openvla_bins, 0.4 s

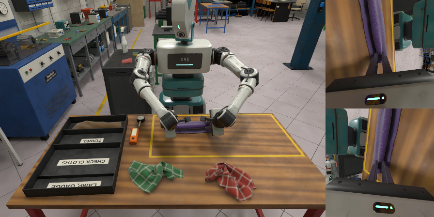R 45 102 1105, 7 18 98, 5 98 -19, 14. L 249 95 1113, -10 20 98, -5 -98 19, 14. Base. Camera 1535, -2 -85 -53

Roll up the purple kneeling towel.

128 126 126 128 129 128 56 128 125 126 130 127 129 57 128 128 128
